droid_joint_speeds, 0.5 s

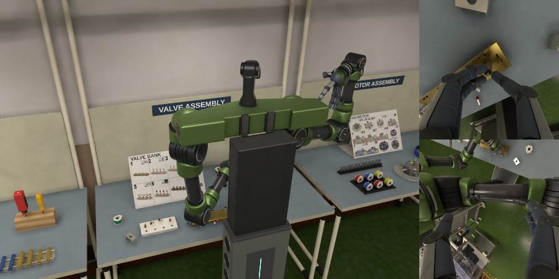R joints 69 68 109 2 111 -2, 163 -449 1515, -18 50 -85, 36 -77 -53, 126, tips 0 -75 146, 12 74 147, -12 74 147. L joints -45 3 103 38 -100 102, 324 -110 896, 3 2 -100, -66 -75 -4, 7, tips 0 12 145, 12 -12 147, -12 -12 147. Torso joints 693. Base. Camera -1059 483 2111, 84 -26 -48, -30 -95 0

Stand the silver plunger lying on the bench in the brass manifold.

[0.00, 0.00, 0.00, 0.00, 0.00, 0.00, 0.00, 0.000, 0.000, 0.000, 0.000, 0.000, 0.000, 0.000, 0.000, 0.000, 0.00, 0.02, 0.04, 0.01, -0.04, 0.04, 0.53, 0.000, 0.054, 0.000, 0.000, -0.051, 0.000, 0.000, -0.054, 0.000, 0.000, 0.000, 0.000, 0.000]
